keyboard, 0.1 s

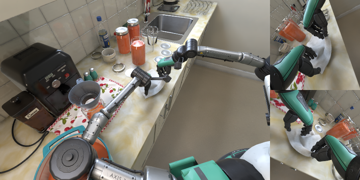R 118 522 534, 1 100 -1, -86 1 51, 0, tips 15 37 125, 22 52 126, 4 51 126, -13 47 122, -28 49 109. L 24 542 465, 0 100 0, -11 0 -99, 41, tips 15 -19 125, 21 -75 125, 4 -75 126, -13 -75 122, -28 -77 109. Camera 576, -6 76 65, 100 7 0

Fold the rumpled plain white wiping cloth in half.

L> f1 x1
